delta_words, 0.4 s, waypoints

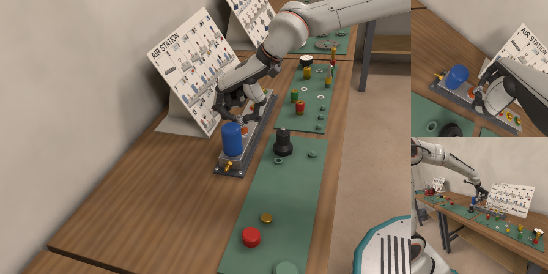R 26 525 784, 0 100 0, -93 0 37, 6, tips 25 46 154, 26 83 157, 9 64 89, -14 61 80, -31 59 72. Base. Camera 598, -8 58 81, 99 13 0

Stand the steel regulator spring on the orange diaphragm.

R down 10 tipaway 0 close 6t501508497i501491496m500500500r500500500l501500500 B500500500
